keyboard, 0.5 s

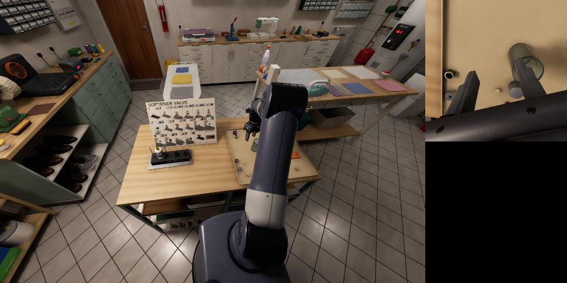R 230 629 589, 0 100 -1, 80 1 60, 50. Base. Head -8 49. Camera 754, 0 75 66, 100 0 0

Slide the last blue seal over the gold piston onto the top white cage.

> d141 f21 w22 e6
